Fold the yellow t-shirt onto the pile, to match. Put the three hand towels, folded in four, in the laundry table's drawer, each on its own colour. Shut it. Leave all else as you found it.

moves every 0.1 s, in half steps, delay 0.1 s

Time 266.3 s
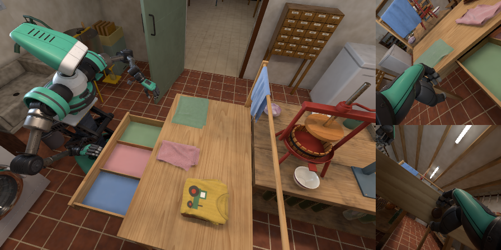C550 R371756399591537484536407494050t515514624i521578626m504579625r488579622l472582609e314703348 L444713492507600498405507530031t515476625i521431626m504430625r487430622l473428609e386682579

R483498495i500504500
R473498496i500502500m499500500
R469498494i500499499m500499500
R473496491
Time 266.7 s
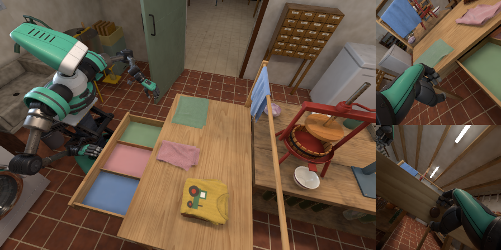C550 R368756398591538484537407493052t515514624i521582626m504581625r488579622l472582609e313702348 L444713492506600498405507530031t515476625i521431626m504430625r487430622l473428609e386682579

R477494487i500498500
R487486480499498498500
R492474471499496498500
R493456459500494497500
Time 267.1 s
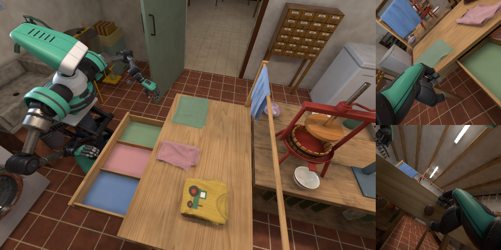C550 R363755397591538484537407494051t515514624i521580625m504580625r488579622l472582609e311699346 L444713492506600498405507530031t515476625i521431626m504430625r487430622l473428609e386682579

R490442449500494497500
R489430442500494497500
R491424441500494497500
R492424445500494497500
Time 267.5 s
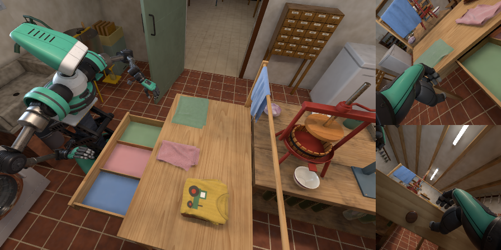C550 R362745388592537488536407495050t515514624i521579626m504580625r488579622l472582609e306683342 L444713492506600498405507530031t515476625i521431626m504430625r487430622l473428609e386682579

R493428452499494496500
R494440464499494496500
R497454474499496498500e480436511
R510466484501496504500e480444513
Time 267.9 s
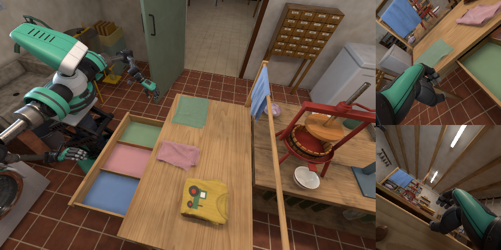C550 R360729376593535492535406497050t515514624i521579626m504580625r488579622l472582609e301662342 L444713492506600498405507530031t515476625i521431626m504430625r487430622l473428609e386682579

R524472491500494510500
R544478491500494516500
R561482490501494517500
R578482489501494517500
